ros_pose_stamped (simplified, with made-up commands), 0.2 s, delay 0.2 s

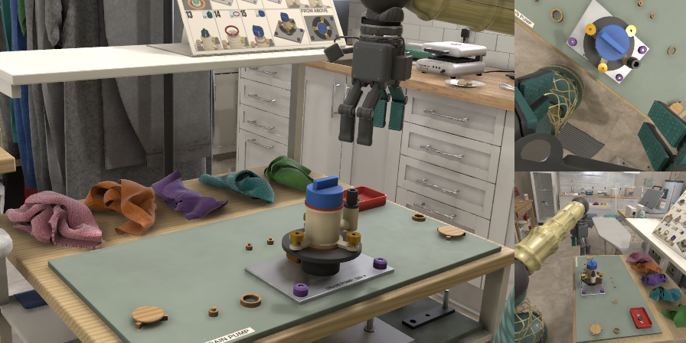R 535 -240 272, 1 0 -100, 18 -98 0, 112. Camera -42 660 533, 64 -71 -30, -73 -68 3
pose: {position: {x: 0.5355, y: -0.2395, z: 0.2719}, orientation: {x: -0.996, y: -0.091, z: -0.003, w: 0.001}}
gripper: {position: 0.1118}

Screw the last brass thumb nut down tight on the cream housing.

pose: {position: {x: 0.5354, y: -0.2403, z: 0.2749}, orientation: {x: -0.996, y: -0.091, z: -0.002, w: 0.000}}
gripper: {position: 0.1120}
